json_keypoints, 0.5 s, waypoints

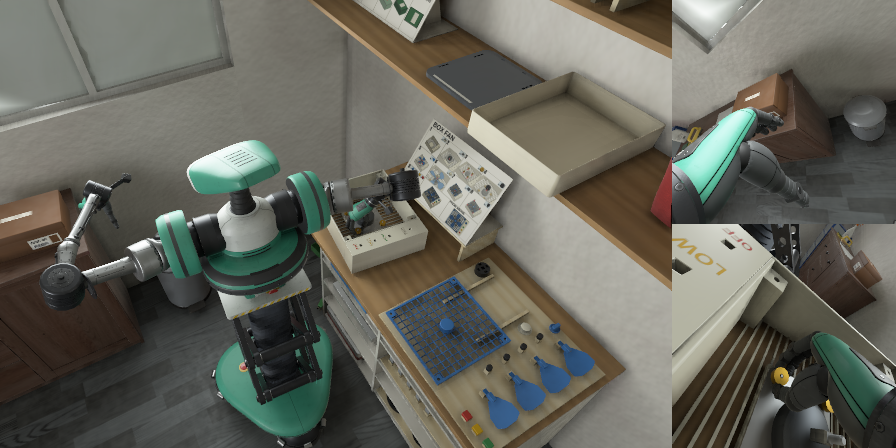R 172 -463 810, 0 0 -100, 10 99 0, 17, tips 14 31 124, 23 63 125, 5 61 124, -10 41 59, -21 40 53. L 365 405 1096, 0 0 -100, -91 -42 0, 96, tips 15 12 123, 21 -106 124, 4 -106 125, -13 -107 122, -28 -104 102. Base. Camera -955 154 2271, 61 -28 -74, -42 -91 -1
{"right": {"points": [171.8, -463.0, 929.8, 170.3, -481.2, 809.8, 174.1, -444.6, 809.8], "thumb": [13.9, 30.6, 123.7], "index": [23.2, 63.4, 125.1], "middle": [5.2, 61.5, 124.2], "ring": [-9.7, 41.0, 58.6], "little": [-21.4, 40.3, 53.3]}, "left": {"points": [365.1, 404.3, 1215.9, 312.9, 379.9, 1095.7, 417.9, 429.2, 1096.1], "thumb": [15.1, 12.0, 123.1], "index": [21.1, -105.7, 124.2], "middle": [4.0, -106.2, 125.3], "ring": [-12.5, -106.9, 121.5], "little": [-28.1, -104.4, 102.2]}, "base": [0.0, 0.0, 0.000]}

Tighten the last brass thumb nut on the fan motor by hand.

{"right": {"points": [169.9, -462.0, 930.1, 158.4, -475.3, 810.0, 182.9, -448.5, 810.2], "thumb": [13.9, 29.9, 123.6], "index": [23.0, 64.0, 124.9], "middle": [5.1, 61.7, 124.8], "ring": [-9.7, 41.5, 58.4], "little": [-21.2, 40.7, 52.3]}, "left": {"points": [365.0, 404.4, 1215.7, 312.7, 380.1, 1095.5, 417.8, 429.3, 1095.9]}}
